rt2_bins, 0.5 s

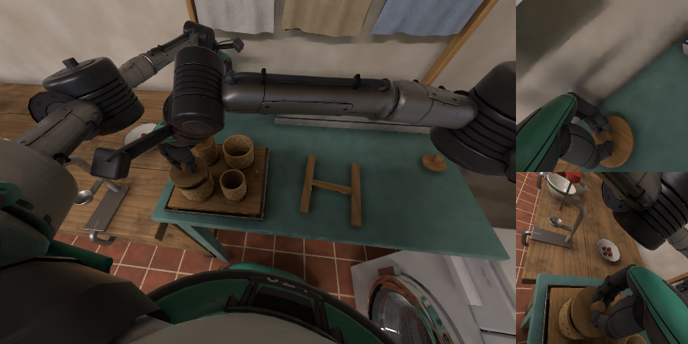R 285 221 128, -1 1 -100, 41 91 0, 10, tips 15 34 124, 24 60 125, 6 58 125, -10 43 56, -22 42 51. L 734 308 31, 0 -1 -100, -100 -6 0, 10, tips 15 -32 124, 24 -57 126, 7 -56 125, -10 -43 56, -22 -42 51. Base. Head 14 52. Camera 110 19 431, 53 15 -83, 25 -97 -2

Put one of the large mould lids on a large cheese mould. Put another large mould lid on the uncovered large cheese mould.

0 127 128 124 128 128 128 255 128 128 128 128 128 128 128 128 128 128 128 128 128 128 128 128 128 128 128 128 128 255 128 128 128 128 128 128 128 128 128 128 128 128 128 128 128 128 128 128 128 128
